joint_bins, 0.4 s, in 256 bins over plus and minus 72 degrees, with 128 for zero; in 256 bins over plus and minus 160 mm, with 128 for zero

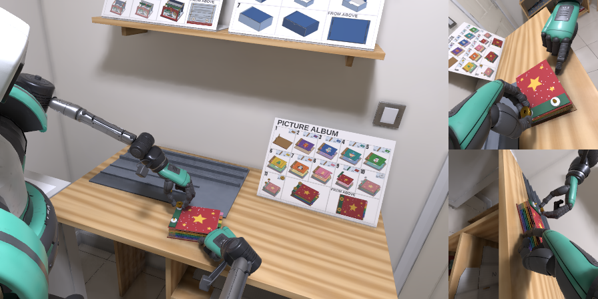R joints 47 16 -62 72 86 -46 -84, 495 101 -1, 32 30 -90, -27 94 22, 0, tips 33 78 94, 29 110 120, 6 40 64, -10 37 59, -22 37 54. L joints 62 84 -84 118 60 -33 21, 441 293 66, 3 1 -100, -91 42 -3, 15, tips 16 -33 123, 24 -63 125, 6 -62 124, -10 -41 57, -22 -41 51. Torso joints 298. Base. Camera 171 -475 679, 42 78 -45, 89 -44 8

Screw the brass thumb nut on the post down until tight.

128 128 128 128 128 128 128 0 128 128 128 128 127 129 128 128 128 128 128 128 128 128 128 129 121 132 108 199 116 26 1 128 128 128 128 128 128 128 128 128 128 128 128 128 128 128 128 128 128 128
